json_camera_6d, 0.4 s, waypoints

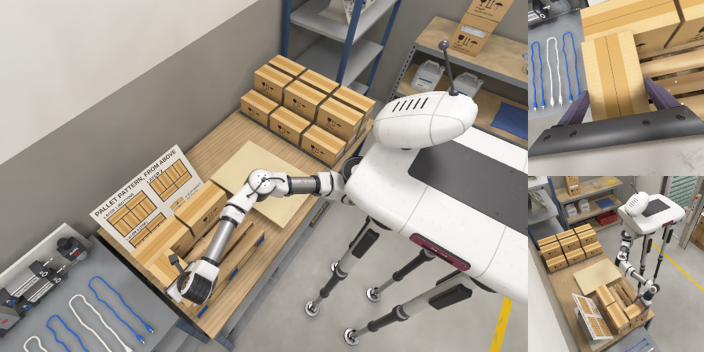R -281 333 974, -46 16 87, 61 -65 44, 95. Base. Camera 2081, 0 -56 -83
{"arm": {"position": [-0.281, 0.333, 0.974], "rotation": [-0.641, -0.740, -0.203, 0.613, -0.653, 0.445], "gripper": 0.095}, "base": [0.000, 0.000, 0.000]}

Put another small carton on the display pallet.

{"arm": {"position": [-0.284, 0.347, 0.999], "rotation": [-0.641, -0.740, -0.203, 0.613, -0.653, 0.445], "gripper": 0.109}, "base": [0.000, 0.000, 0.000]}
